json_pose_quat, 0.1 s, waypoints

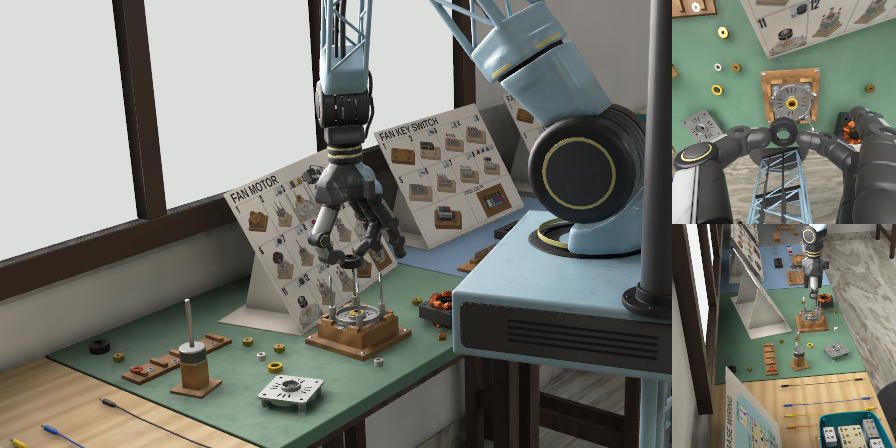R 528 -248 966, 0 0 -100, -39 -92 0, 29, tips 0 -28 158, 30 95 176, 0 25 160, -30 95 176. Base. Camera -184 1257 1524, 42 -86 -29, -90 -42 -6
{"arm": {"position": [0.528, -0.248, 0.966], "rotation": [0.000, -0.981, 0.196, -0.002], "gripper": 0.029, "thumb": [0.000, -0.028, 0.158], "index": [0.030, 0.095, 0.176], "middle": [0.000, 0.025, 0.160], "ring": [-0.030, 0.095, 0.176]}, "base": [0.000, 0.000, 0.000]}

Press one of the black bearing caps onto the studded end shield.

{"arm": {"position": [0.526, -0.261, 0.958], "rotation": [0.000, -0.986, 0.165, 0.000], "gripper": 0.015, "thumb": [0.000, -0.020, 0.155], "middle": [0.000, 0.013, 0.155]}}
